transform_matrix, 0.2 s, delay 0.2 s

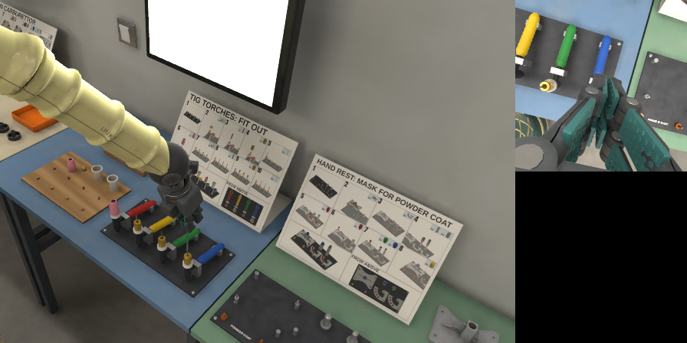R 579 -518 234, 31 0 -95, 0 -100 0, 2. Base. Camera 21 -1010 1026, 66 39 -64, 57 -81 10
matrix: 0.950 -0.004 0.312 0.579 -0.004 -1.000 0.000 -0.518 0.312 -0.001 -0.950 0.234; gripper: 0.002
base: 0.000 0.000 0.000

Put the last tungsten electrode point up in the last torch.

matrix: 0.950 -0.004 0.313 0.579 -0.004 -1.000 -0.001 -0.518 0.313 0.000 -0.950 0.228; gripper: 0.000
